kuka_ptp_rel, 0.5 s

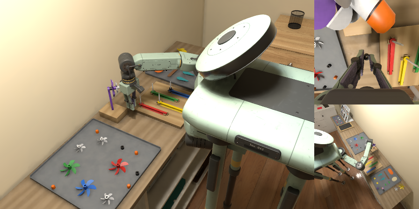R joints 72 103 -75 114 -72 98 -129, 642 -94 104, 0 0 -100, -11 -99 0, 14. Torso joints 618. Base. Camera -98 742 1041, 44 -62 -65, -84 -54 -5

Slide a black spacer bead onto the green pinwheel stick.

PTP_REL {A1 7.65, A2 -0.15, A3 -0.92, A4 -11.32, A5 -1.97, A6 2.75, A7 -12.48}
GRIP(0.0)
